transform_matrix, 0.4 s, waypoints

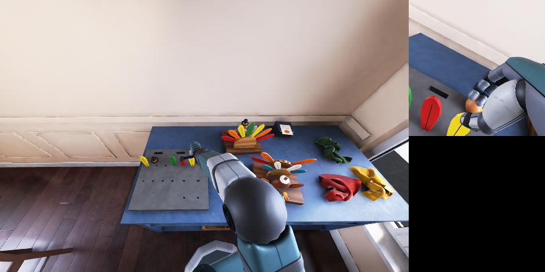R 40 679 175, -26 20 -94, 36 93 10, 23, tips 15 28 125, 21 66 125, 4 66 125. Base. Head 70 50. Camera -34 245 855, 22 60 -77, 94 -34 0
matrix: -0.896 0.360 -0.261 0.040 0.314 0.928 0.202 0.679 0.315 0.099 -0.944 0.175; gripper: 0.023; thumb: 0.015 0.028 0.125; index: 0.021 0.066 0.125; middle: 0.004 0.066 0.125
base: 0.000 0.000 0.000
head: 1.221 0.874

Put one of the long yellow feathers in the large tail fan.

matrix: -0.892 0.368 -0.263 0.041 0.319 0.924 0.210 0.681 0.321 0.103 -0.942 0.108; gripper: 0.022; middle: 0.004 0.065 0.125
